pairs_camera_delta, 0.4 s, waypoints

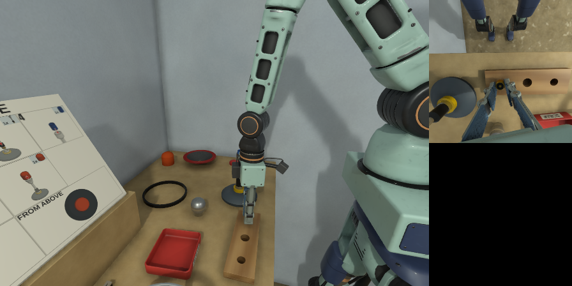R 99 210 612, 0 93 36, -3 36 -93, 23. Base. Camera 455, -1 -94 -35

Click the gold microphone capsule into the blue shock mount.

position x=+0 y=-12 z=-4 grip=-9 | base forward=+0 left=+0 turn_left=+0.0
